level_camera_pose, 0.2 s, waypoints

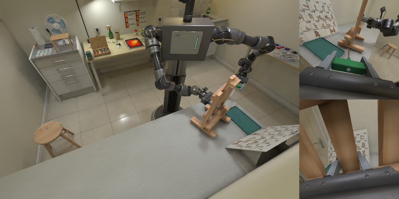R 495 755 649, 66 1 -75, -75 0 -66, 48. L 748 809 905, -59 34 -73, -78 -1 62, 75. Base. Camera 975, -1 73 69, 100 2 0
R624689412566501425425500434048 L687702476441534427422499562075 B500500500

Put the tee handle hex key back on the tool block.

R624691413566502425425500434038 L687702476441534427422499563065
